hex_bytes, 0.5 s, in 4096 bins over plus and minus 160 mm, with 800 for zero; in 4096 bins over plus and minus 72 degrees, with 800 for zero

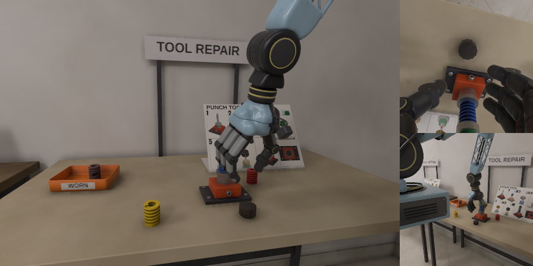R 119 180 510, -9 97 23, -94 -1 -35, 62, tips 0 -44 176, 30 41 178, 0 41 178, -30 41 178. Camera 1124, 0 18 98, 100 -1 0

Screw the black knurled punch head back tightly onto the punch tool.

9797C1A368079707BB977800800800800800800800800800800800800
